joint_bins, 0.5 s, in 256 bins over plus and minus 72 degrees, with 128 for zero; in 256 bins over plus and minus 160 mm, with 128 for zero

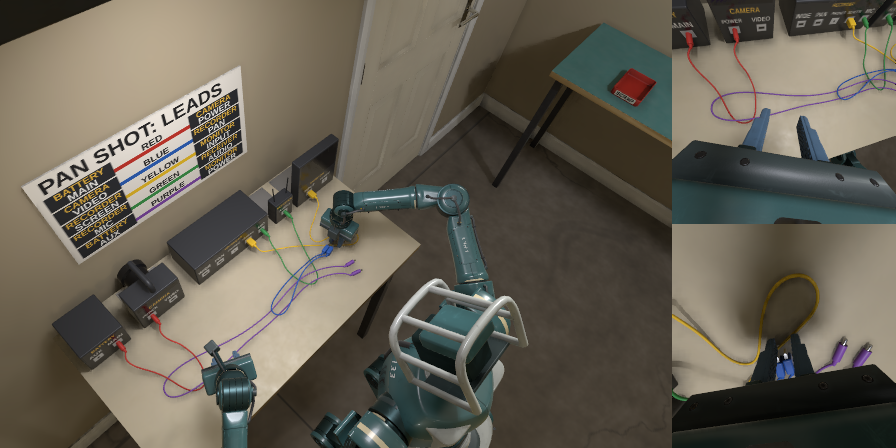R joints 119 34 -125 87 -64 75 120, 518 -206 21, 0 0 -100, -98 -20 0, 20. L joints 108 82 -79 121 -83 76 16, 435 305 160, 55 -27 -79, -43 -90 0, 38. Torso joints 255. Base. Camera 89 465 1316, 30 -46 -83, -74 -67 10

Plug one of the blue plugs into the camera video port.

126 126 132 130 126 128 133 47 128 128 128 128 128 128 128 89 128 128 128 128
